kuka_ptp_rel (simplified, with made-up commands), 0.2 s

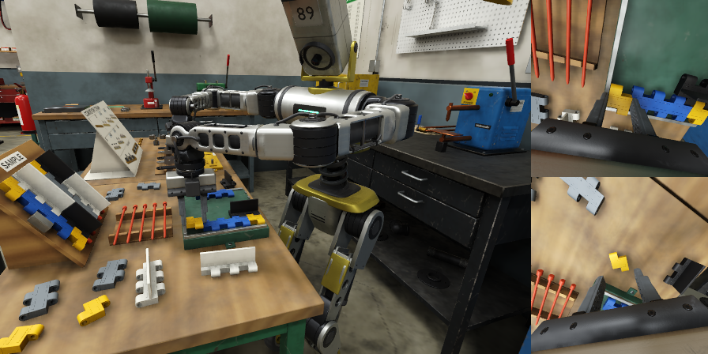R joints 83 84 -83 125 -91 90 -67, 331 -340 96, 0 0 -100, -95 -31 0, 51. L joints 87 1 -92 71 88 -87 -44, 462 -56 64, 0 0 -100, -91 41 0, 38. Torso joints 406. Base. Camera 773 540 412, -64 -69 -34, -74 67 2

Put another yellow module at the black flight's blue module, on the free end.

L: PTP_REL {A1 -0.19, A2 -0.14, A3 -0.08, A4 -0.41, A5 -0.13, A6 0.14, A7 -0.26}
L: GRIP(28.1)
